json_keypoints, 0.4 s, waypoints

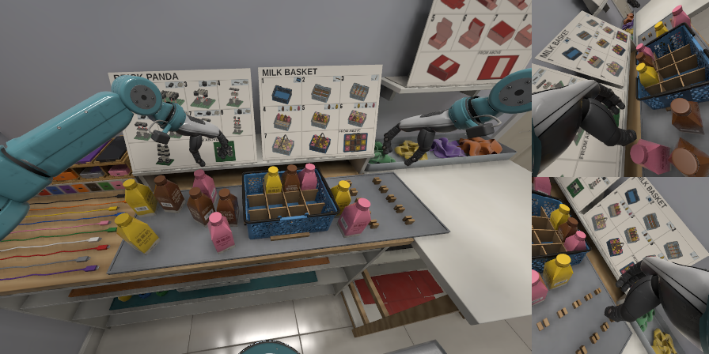R 491 -440 223, 0 0 -100, 94 34 0, 43, tips 15 18 125, 21 76 125, 4 76 125. L 598 67 199, 2 0 -100, -47 88 -1, 46, tips 15 -16 124, 21 -77 125, 4 -78 125. Camera 169 -14 515, 71 -13 -69, -18 -98 0
{"right": {"points": [490.2, -439.9, 342.7, 460.8, -450.5, 222.6, 520.4, -428.8, 222.8], "thumb": [14.8, 17.5, 124.7], "index": [20.5, 75.7, 125.4], "middle": [4.0, 76.3, 125.4]}, "left": {"points": [596.2, 66.3, 318.7, 582.5, 95.8, 198.6, 613.8, 37.4, 198.9], "thumb": [15.1, -16.1, 124.3], "index": [21.5, -77.2, 125.2], "middle": [3.7, -77.5, 125.3]}}

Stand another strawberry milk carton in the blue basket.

{"right": {"points": [490.3, -439.8, 342.8, 460.9, -450.4, 222.7, 520.4, -428.9, 222.8], "thumb": [14.6, 17.7, 124.7], "index": [20.6, 75.5, 125.4]}, "left": {"points": [604.4, 118.5, 296.8, 590.2, 148.3, 176.8, 619.5, 88.7, 176.9], "thumb": [15.2, -16.8, 124.3], "index": [21.4, -77.4, 125.2], "middle": [3.7, -77.6, 125.3]}}
